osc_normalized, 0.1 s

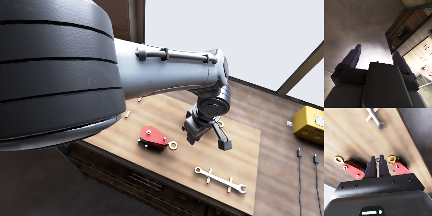R 162 -791 111, 0 -1 -100, -56 83 0, 12. L 527 -7 349, 0 0 -100, 0 -100 0, 94. Camera -86 -631 632, 57 -10 -82, -5 -99 9

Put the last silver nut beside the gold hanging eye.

[0.010, 0.059, 0.002, 0.000, 0.000, 0.000, 0.84, 0.000, 0.000, 0.000, 0.000, 0.000, 0.000, -1.00]
